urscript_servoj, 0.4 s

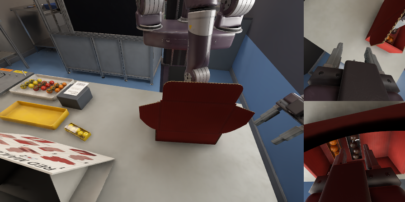R joints -28 62 8 96 0 14 27, 416 -1 61, 0 0 -100, 1 -100 0, 48. L joints 20 40 51 48 47 55 -125, 535 224 169, 17 -57 -80, -95 -31 2, 60. Torso joints 872. Base. Camera 815 -118 527, -73 -5 -68, -8 100 0
servoj([-0.4863, 1.0872, 0.1430, 1.6710, 0.0080, 0.2415, 0.4680]) # right
rq_move(126) # right
servoj([0.3555, 0.6919, 0.8896, 0.8434, 0.8192, 0.9520, -2.1791]) # left
rq_move(92) # left
set_torso([0.872])
set_base([0.000, 0.000, 0.0000])

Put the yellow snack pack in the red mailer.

servoj([-0.3670, 0.8676, 0.1666, 1.8568, 0.0146, 0.2569, 0.3241]) # right
rq_move(77) # right
servoj([0.3531, 0.6925, 0.8887, 0.8428, 0.8188, 0.9501, -2.1764]) # left
set_base([0.000, 0.000, 0.0002])
